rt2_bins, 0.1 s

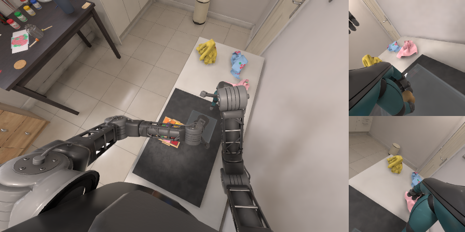R 527 -55 310, 0 0 -100, 100 0 0, 96, tips 15 -12 123, 21 106 124, 4 106 125, -13 107 122. L 422 -60 130, 6 -2 -100, -97 22 -6, 17, tips 15 -31 124, 24 -62 125, 6 -63 125, -10 -42 56. Camera 207 21 824, 28 13 -95, 41 -91 0

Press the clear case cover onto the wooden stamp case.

0 128 128 128 128 128 128 0 128 128 128 128 128 128 128 128 128 128 128 128 122 137 129 128 128 128 250 128 128 128 128 128 128 128 128 128 128 128 128
